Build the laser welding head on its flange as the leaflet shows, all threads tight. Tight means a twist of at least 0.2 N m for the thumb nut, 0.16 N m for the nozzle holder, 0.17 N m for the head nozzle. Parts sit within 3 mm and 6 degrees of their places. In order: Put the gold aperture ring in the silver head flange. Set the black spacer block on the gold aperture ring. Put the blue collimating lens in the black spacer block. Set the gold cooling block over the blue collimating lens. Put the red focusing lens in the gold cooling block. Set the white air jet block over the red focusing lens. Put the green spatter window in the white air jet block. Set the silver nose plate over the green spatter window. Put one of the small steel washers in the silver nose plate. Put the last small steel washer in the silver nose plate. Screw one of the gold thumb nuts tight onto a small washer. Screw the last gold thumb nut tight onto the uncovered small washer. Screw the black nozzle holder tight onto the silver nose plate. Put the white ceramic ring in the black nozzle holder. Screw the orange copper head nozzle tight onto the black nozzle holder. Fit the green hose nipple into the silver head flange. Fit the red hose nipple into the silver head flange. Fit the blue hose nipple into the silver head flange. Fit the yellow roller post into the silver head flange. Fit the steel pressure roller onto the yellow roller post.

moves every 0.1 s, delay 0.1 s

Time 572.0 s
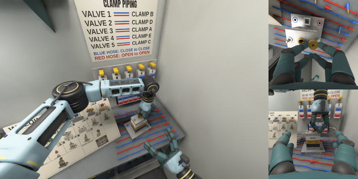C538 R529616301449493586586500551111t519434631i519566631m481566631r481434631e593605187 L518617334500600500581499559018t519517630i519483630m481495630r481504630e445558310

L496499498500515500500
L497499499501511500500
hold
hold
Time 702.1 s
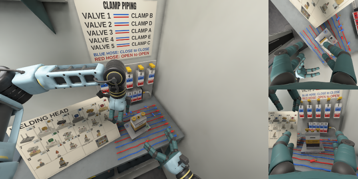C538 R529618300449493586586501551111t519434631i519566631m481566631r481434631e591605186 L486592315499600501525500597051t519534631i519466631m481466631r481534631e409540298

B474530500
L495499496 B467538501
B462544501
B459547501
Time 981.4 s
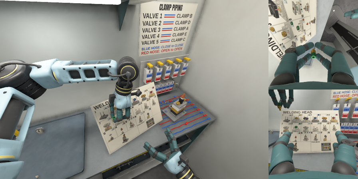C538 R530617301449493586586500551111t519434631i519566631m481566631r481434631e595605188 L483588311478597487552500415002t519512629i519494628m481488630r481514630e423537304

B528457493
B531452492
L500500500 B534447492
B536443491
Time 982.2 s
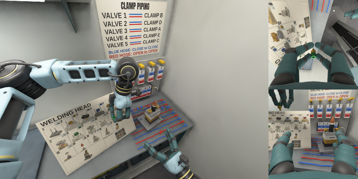C538 R529617301449493586586500551111t519434631i519566631m481566631r481434631e596605189 L483588311478597487552500415002t519512629i519494628m481488630r481514630e424537305

B533448492
B530453492
B526459493
B522467495
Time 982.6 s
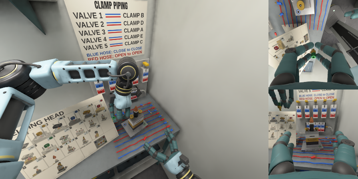C538 R529617301449493586586500551111t519434631i519566631m481566631r481434631e592605187 L482588311477597487552500415002t519512629i519494628m481488630r481514630e420537303

B517474496
B511482497
B506491499
hold
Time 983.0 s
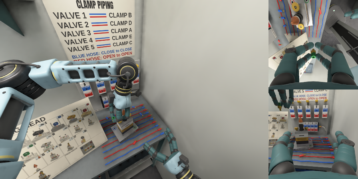C538 R528617300449493586586500551111t519434631i519566631m481566631r481434631e592605187 L482588311477597487552500415002t519512629i519494628m481488630r481514630e419537303

hold
hold
hold
hold
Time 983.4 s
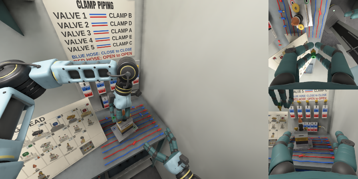C538 R529617301449493586586500551111t519434631i519566631m481566631r481434631e594605188 L483588311478597487552500415002t519512629i519494628m481488630r481514630e421537303

hold
hold
hold
hold
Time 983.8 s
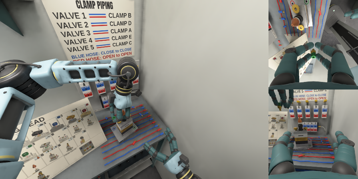C538 R529617301449493586586500551111t519434631i519566631m481566631r481434631e593605187 L483588311478597487552500415002t519512629i519494628m481488630r481514630e421537303

hold
hold
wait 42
L501500500
L504500502e505495500
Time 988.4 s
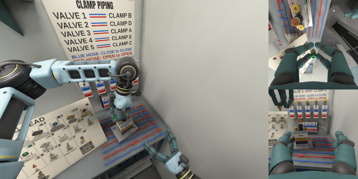C538 R529617301449493586586500551111t519434631i519566631m481566631r481434631e593605188 L483588311478597487552500415002t519512629i519494628m481488630r481514630e421537303

L507501504500501500500
L511501506e512490501
L514501507500502499500
L517501510
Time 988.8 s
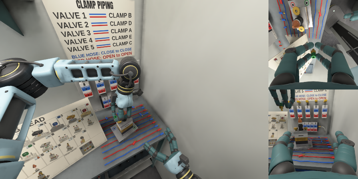C538 R529617301449493586586500551111t519434631i519566631m481566631r481434631e593605187 L485588313478597487551500414002t519512629i519494628m481488630r481514630e424535304

L520501512501502499500
L522502514501503499500
L524502515501503498500
L525503516501503498500
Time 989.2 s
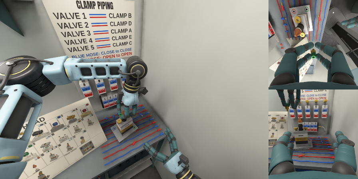C538 R529617301449493586586500551111t519434631i519566631m481566631r481434631e593605187 L491589317478597487549500413002t519512629i519494628m481488630r481514630e431535305

L525504516
L524506516501502499500
L523509515501502499500
L521512515501502499500
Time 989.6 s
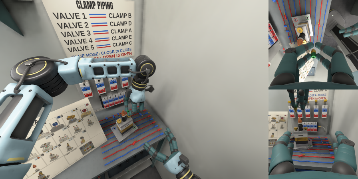C538 R529617301449493586586500551111t519434631i519566631m481566631r481434631e593605187 L499590322479597488547500412002t519512629i519494628m481488630r481514630e439537307

L518516514
L515520514
L513523513
L512524513
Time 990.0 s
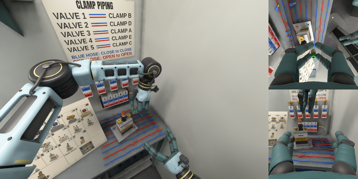C538 R529617301449493586586500551111t519434631i519566631m481566631r481434631e593605187 L505596327479597488546499411002t519512629i519494628m481488630r481514630e446540308

L512525513
L512525513
L511526513
L511526513
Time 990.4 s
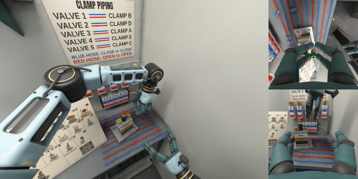C538 R529617301449493586586500551111t519434631i519566631m481566631r481434631e593605187 L510605332479597488546499411002t519512629i519494628m481488630r481514630e451545308

L508526512
L506526510
L503527508
L500528506
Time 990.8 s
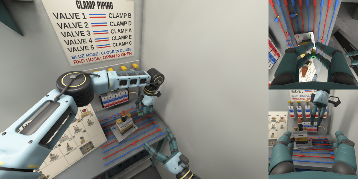C538 R529617301449493586586500551111t519434631i519566631m481566631r481434631e593605187 L512613336479597489546500411002t519512629i519494628m481488630r481514630e456550308

L497529504
L495530502
L493531501
L492531501
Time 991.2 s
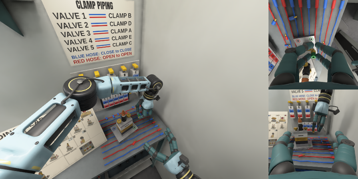C538 R529617301449493586586500551111t519434631i519566631m481566631r481434631e593605187 L511621337479597489546500411002t519512629i519494628m481488630r481514630e457554309

L492530500
L493529500
L493527500
L494524499
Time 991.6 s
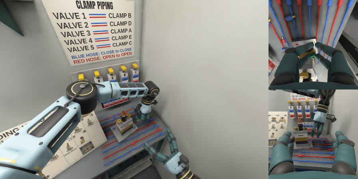C538 R529617301449493586586500551111t519434631i519566631m481566631r481434631e593605187 L509632338479597489546500411002t519512629i519494628m481488630r481514630e456559309

L494520499
L494517499
L495513499
L496510499
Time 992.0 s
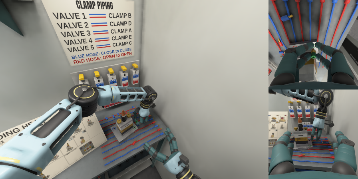C538 R529617301449493586586500551111t519434631i519566631m481566631r481434631e593605187 L508637338479597489546500411002t519512629i519494628m481488630r481514630e455562309

hold
hold
hold
hold
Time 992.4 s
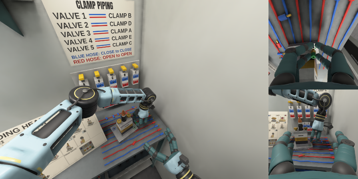C538 R529617301449493586586500551111t519434631i519566631m481566631r481434631e593605187 L507640338479597489546500411002t519512629i519494628m481488630r481514630e455563309

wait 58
L499500499
L498501499
L498503498
L497504498
L497504498
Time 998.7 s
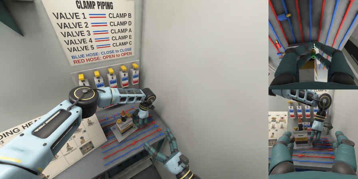C538 R529617301449493586586500551111t519434631i519566631m481566631r481434631e593605187 L507640337479597489546500411002t519512629i519494628m481488630r481514630e455563309

L496505498499500499500
L496506498
L495506497
L495506497
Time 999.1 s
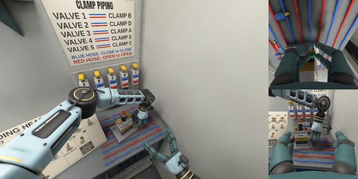C538 R529617301449493586586500551111t519434631i519566631m481566631r481434631e593605187 L506642337480597488546499411002t519512629i519494628m481488630r481514630e454564309

L495506497
L496505498
L497504498
L497503498
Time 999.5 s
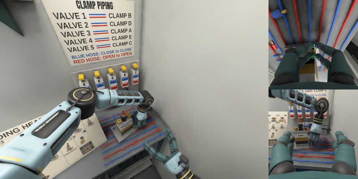C538 R529617301449493586586500551111t519434631i519566631m481566631r481434631e593605187 L505644337480597488546499411002t519512629i519494628m481488630r481514630e453565309

hold
L498501499
hold
L499500499
hold
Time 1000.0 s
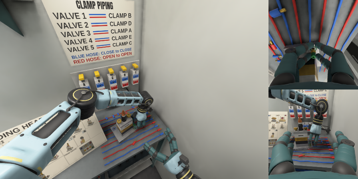C538 R529617301449493586586500551111t519434631i519566631m481566631r481434631e593605187 L505645336480597488546499411002t519512629i519494628m481488630r481514630e453565309

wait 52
L499500499
hold
L499501499
L498501499
L498502500
L498502500
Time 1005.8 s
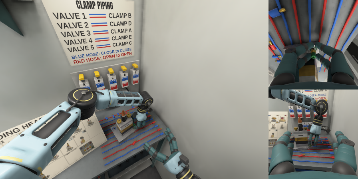C538 R529617301449493586586500551111t519434631i519566631m481566631r481434631e593605187 L504645336480597488546499411002t519512629i519494628m481489630r481513630e453565309

L499502500
L499502499t500498500i500502500m500507498r500493498
L499502499
L499502499
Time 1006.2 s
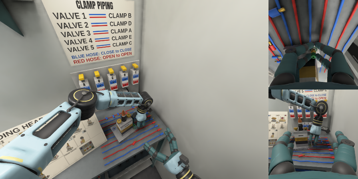C538 R529617301449493586586500551111t519434631i519566631m481566631r481434631e593605187 L504646336480597488546499411000t519510629i519495628m481490630r481512630e453566309

Lm500507497
L500502499
hold
L499502499
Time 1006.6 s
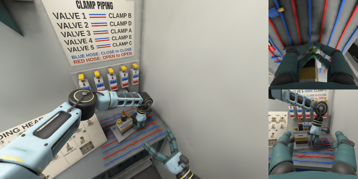C538 R529617301449493586586500551111t519434631i519566631m481566631r481434631e593605187 L504647336480597488546499411000t519510629i519495628m481490630r481512630e453566309

L499502499
L499502499
L499502499
L499502499
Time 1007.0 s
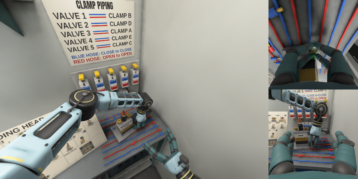C538 R529617301449493586586500551111t519434631i519566631m481566631r481434631e593605187 L504648336480597488546499411000t519510629i519495628m481490630r481512630e453566309

L499502499
hold
L499499499
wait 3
L499500499
